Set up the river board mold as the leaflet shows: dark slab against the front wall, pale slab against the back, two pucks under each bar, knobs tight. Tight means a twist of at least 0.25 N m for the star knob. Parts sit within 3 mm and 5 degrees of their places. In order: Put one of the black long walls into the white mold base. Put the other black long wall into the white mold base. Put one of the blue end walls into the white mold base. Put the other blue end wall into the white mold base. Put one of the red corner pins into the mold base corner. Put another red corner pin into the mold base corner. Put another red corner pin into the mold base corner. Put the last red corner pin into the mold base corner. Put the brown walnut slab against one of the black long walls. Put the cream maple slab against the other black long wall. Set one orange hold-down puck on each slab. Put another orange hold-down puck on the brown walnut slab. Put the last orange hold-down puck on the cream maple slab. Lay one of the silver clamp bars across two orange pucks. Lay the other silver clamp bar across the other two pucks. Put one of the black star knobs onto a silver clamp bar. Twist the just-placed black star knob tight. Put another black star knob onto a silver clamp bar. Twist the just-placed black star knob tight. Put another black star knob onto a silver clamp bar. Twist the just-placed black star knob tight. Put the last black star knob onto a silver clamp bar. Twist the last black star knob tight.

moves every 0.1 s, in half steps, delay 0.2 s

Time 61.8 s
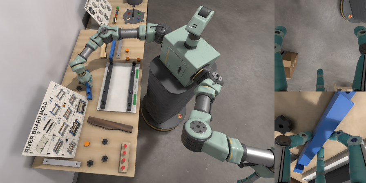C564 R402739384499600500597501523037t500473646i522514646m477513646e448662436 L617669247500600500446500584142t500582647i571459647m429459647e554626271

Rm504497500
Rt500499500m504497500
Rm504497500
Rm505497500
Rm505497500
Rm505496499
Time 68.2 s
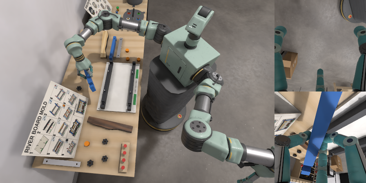C564 R418700376512596475597494525016t500472646i512506641m503507643e451646450 L617669248500600500446500584142t500582647i571459647m429459647e554626271

R571464465469498481500
R568464466466498482500
R567466463466498482500
R567468463466498482500m523471469
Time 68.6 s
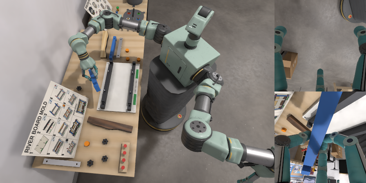C564 R430694370522589459595489528016t500472646i512506641m503506643e451650456 L617669248500600500446500584142t500582647i571459647m429459647e554626271

R568466461468498483500
R569466464468498483500e503526515
R569464464468498483500
R568466466468498483500
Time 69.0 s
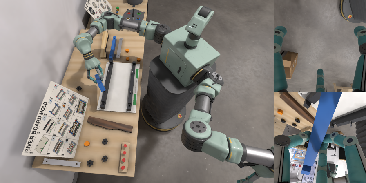C564 R441689363531577444594485531016t500472646i513505641m503506643e452655460 L617669248500600500446500584142t500582647i571459647m429459647e554626271

R566468465468498483500
R565470467468498483500
R566474465468498483500
R568472466466498482500
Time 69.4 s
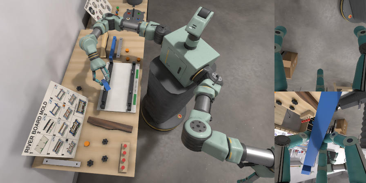C564 R451684357537564433592483535016t500472646i513505641m503506643e453659462 L617669247500600500446500584142t500582647i571459647m429459647e554626271

R565470467466498482500
R563470468466498482500
R559472466468498483500t501532483m522471469
R557480465469498481500
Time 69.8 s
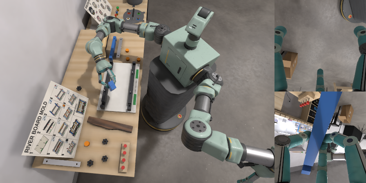C564 R463679350544545422590481540016t500472646i513505641m503506643e453666463 L617669247500600500446500584142t500582647i571459647m429459647e554626271

R552484462469498481500
R545494463471498482500
R537500465473500483500
R529504468476500485500
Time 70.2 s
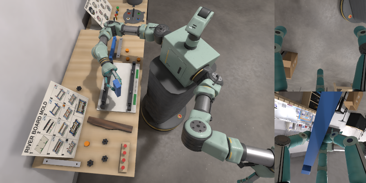C564 R472675344548526416587479544016t500472646i513505641m503506643e453674461 L617669247500600500446500584142t500582647i571459647m429459647e554626271

R524504472480500487500
R521504477484500492500m521471470
R517502482486500492500
R513500489489500494500
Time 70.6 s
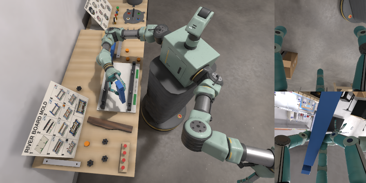C564 R477675337550509414585478548016t500472646i513505641m503506643e454684457 L617669247500600500446500584142t500582647i571459647m429459647e554626271

R511498492
R506498497496500498500
hold
hold
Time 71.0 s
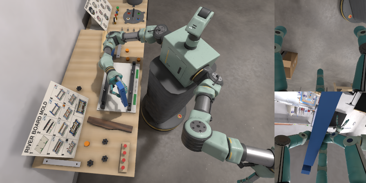C564 R479676335551502414584478549016t500472646i513505641m503506643e455690454 L617669247500600500446500584142t500582647i571459647m429459647e554626271

hold
L503494504502500496500
L505492507504502493500t500499501i498501501m502501501
L505488512508504489500t500499500i499500500m501500500
Rt501532483m520470470 L506484514510504485500i499500500m501500500
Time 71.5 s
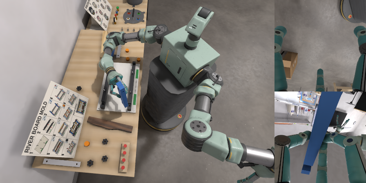C564 R480676334551501414584478549016t500472646i513505641m503506643e455690454 L617669247500600500446500584142t500582647i571459647m429459647e554627271

L508480520515504481500t500496501i494503502m506503502
L510476524518506475500t500498500i499501500m501501500
L512472529522508471500t500495501i493504502m506504502
L511468531525510466500t500500499i501500499m499500499
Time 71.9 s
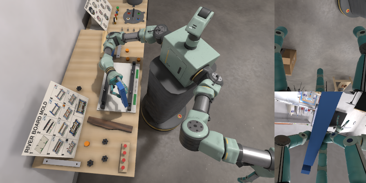C564 R480676334551501414584478549016t500472646i513505641m503506643e455690454 L618667249508600505447500585142t500580647i569460647m431460647e552628272

L512468533527510462500t500495501i494504502m506504502
L514468533528510460500t500501499i502499498m498499498
L516468533528510460500t500496501i495503501m505503501
L517466532528510460500t500501499i503499498m498499498e468550505
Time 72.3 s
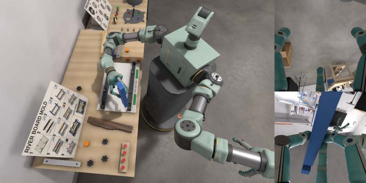C564 R480676334551501414584478549016t500472646i513505641m503506643e455690454 L620663254527595517452498587135t500576647i565462648m435462648e548633273

L510466532530508461500m498499499
L502466530530508461500t500501499i502499499m498499499
L490466527530506464500
L481464524530504464500t500499500m499500500
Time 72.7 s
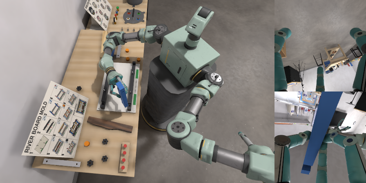C564 R480676334551501414584478549016t500472646i513505641m503506643e455690454 L623657260548583529456494589134t500575647i565463647m436463647e542641274

Rt501532483m519469471 L470462523532500465500t500495501i495503501m505503501
L467462523531500462500t500498500i498501500m502501500
L466464525533500463500t500493501i492504502m508504502
L466464525533500463500t500500499i500500499m500500499e468562526
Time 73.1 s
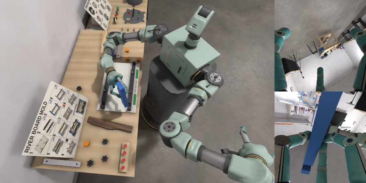C564 R480676334551501414584478549016t500472646i512505641m503506643e455690454 L621651264565564541456488589132t500574647i564463647m436463647e537650276

L466464525533500463500t500495501i492504501m508504501
L463464523533498463500t500501499i501499498m499499498
L459468521531498462500t500495501i494503501m506503501
L453472520530496464500t500502499i502499499m497498499
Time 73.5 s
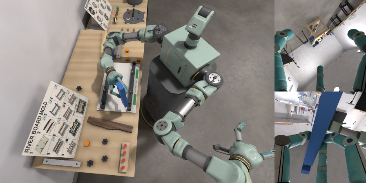C564 R480676334551501414584478549016t500472646i512505641m503506643e455690454 L616645267575544550454482587123t500570647i560466648m440466648e532661280

L442480519530496464500t500501499i503499499e479570536
L433488519530492464500t500500499i501499499m498499499
L424496519530490461500t500499500i501499499
L420500519530488461500t500498501i499500500
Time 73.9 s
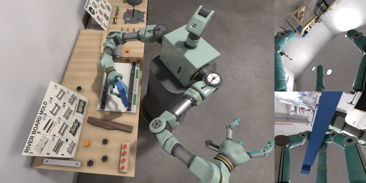C564 R480676334551501414584478549016t500472646i512505641m503506643e455690454 L607639271581514557447476582120t500569647i558466647m441466647e529672285

L418502518529488463500t500499500m501501500
L418504518529488463500t500498500i499501500m502501500e493570546
L420506519529488463500t500495500i493504501m506504501
L420512519529488463500t500498500i498502500m502501500
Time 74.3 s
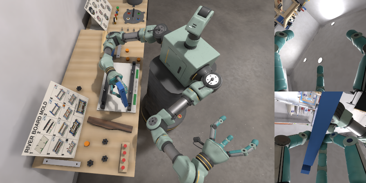C564 R480676334551501414584478549016t500472646i512505641m503506643e455690454 L594638274578486561438476574119t500567647i558466647m442466647e527686292

L418524522525488461500t500493501i490506501m510506501
L415538527523486460500t500499500i500500499m500500499
L411552535520484458500t500497500i494503500m505503500e517590561
L409560540520484458500t500493500i490506500m510505500
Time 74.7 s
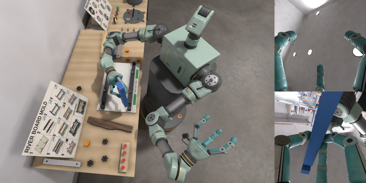C564 R480676334551501414584478549016t500472646i512505641m503506643e455689454 L581639277570464561429478567110t500564647i554469647m445469647e527698300

Rt501532483m518469471 L406568541518484457500t500501500i502499500m498499500
L404572540518484457500t500501499i505497499m496498499
L407570539515482458500t500503499i506496499
L410562541514482460500t500499500i500500499m499499500e559582552
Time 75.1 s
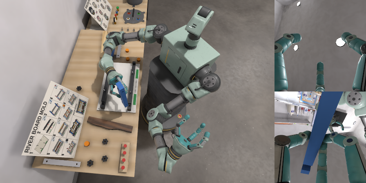C564 R480676334551501414584478549016t500472646i512505641m503506643e455690454 L563648283551439560419490558094t500558647i546473647m454473648e530713312

L409538547506480467500t500498500i499501500m501500500
L407514552495478475500t500496500i497502500m503502500
Rt501532483m518468472 L407484559483474484500t500492500i491505501m508505500
Rt501532483 L410464563475472491500t500498500i497502500m502501500
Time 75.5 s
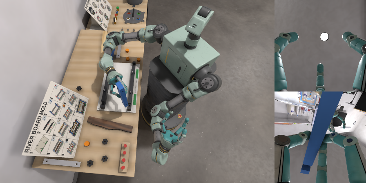C564 R480676334551501414584478549016t500472646i512505641m503506643e455690454 L548658289532425558414502551103t500560647i551470646m448470647e538726321

Rt501532483 L413456562469470495500t500498500i498501500m502501500
Rt501533483 L416460560465470497500i498501500m503501500e494478460
Rt501533483 L421474555465468497500t500498500i498501500m503502500
Rt501533483 L427486552466466500500t500496500i496502500m504502500
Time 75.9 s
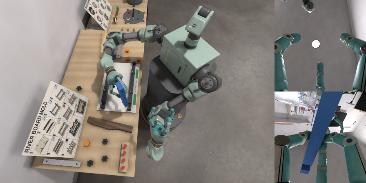C564 R479676334551501414584478549016t500471646i512505641m502506643e455690454 L530655300515430570408515535092t500555647i546474647m453473647e539727320

Rt501533483 L432500548466464500500t500496500m503502500
Rt501533483 L437510541465464502500t500496500i494504500m506504500
Rt501533483 L446522530465466502500t500484498i480512496m520512496
Rt501533483m517468472 L453530520465466502500t500495500i497502500m503502500
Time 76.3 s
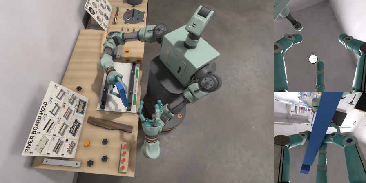C564 R479676334551501414584478549016t500471646i512505641m502506643e455690454 L516653310501445583403520514084t500551647i543475647m457475647e540725314

Rt501533483 L458538514465466502500t500496500i497501500m503502500
Rt501533483 L463542510465464502500t500502501i506497501m495497501
Rt501533483 L467546498464466504500e538506459
Rt501533483 L471550487464466504500i500500501m499500500
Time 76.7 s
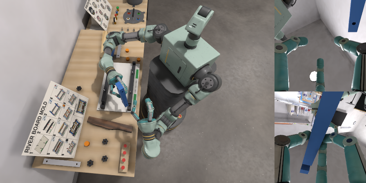C564 R480676334551501414584478549016t500471646i512505641m502505643e455690454 L507658314484462591402520491064t500542646i534481646m466480646e545725306

Rt501533483 L478554473466468505500t500498500i499500500
Rt501533483 L487554466466468505500t500497500i498501500m502501500
Rt501533483 L492550464469470504500t500493499i492504499m508504499
Rt501533483 L494544469470474505500t500497500i498501500m502501500
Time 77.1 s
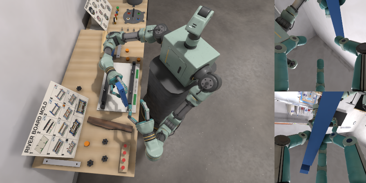C564 R480676334551501414584478549016t500471646i512505641m502505643e455690454 L501667313467481592406514469066t500542647i535480647m464480646e552727300

Rt501533483 L493538474476478503500t500494499i493504499m507504499
Rt501533483 L493528478480482503500t500501501i502499501m498499501
Rt501533483 L495520484487486502500
Rt501533483 L498514492490492502500
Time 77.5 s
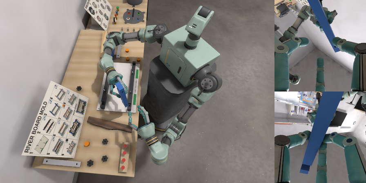C564 R480676334551501414584478549016t500471646i512505641m502505643e455690454 L498676307453495588412504453055t500536646i531482646m469482646e560728293

Rt501533483 L499508497t500501500i502499500m498499500
Rt501533483
Rt501533483m517468473
Rt501533483
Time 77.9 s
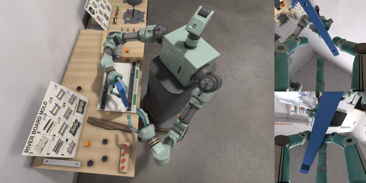C564 R480676334551501414584478549016t500471646i512505641m502505643e455690454 L497679305448500585415501448059t500538647i532481647m468481647e563728292

Rt501533483
Rt501533483
Rt501533483
Rt501533483
Rt502533483 L505494503
Rt502533483
Rt502533483m516468473
Rt502533483
Rt502533483
